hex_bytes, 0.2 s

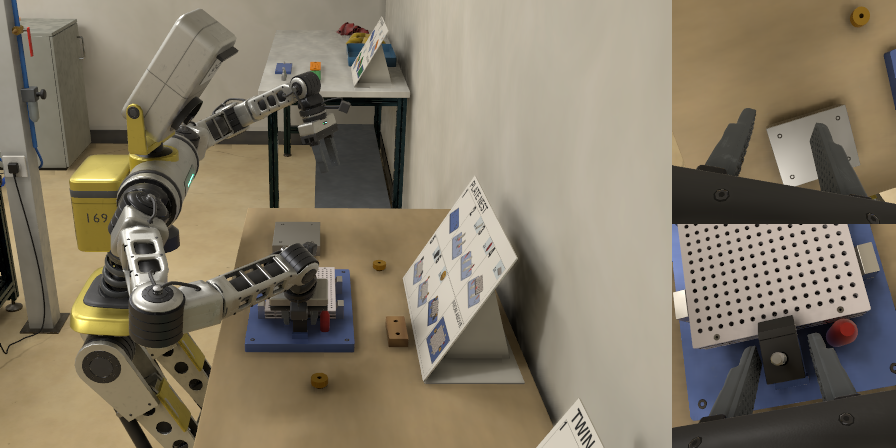R -62 815 1388, -1 85 53, 100 0 1, 43. L -9 669 1910, 30 94 -16, -47 0 -88, 50. Base. Camera 869, 1 40 92, 100 -1 0

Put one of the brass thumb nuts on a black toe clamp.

82C7FF7BB8008008009C68008008008008008008C2800800800
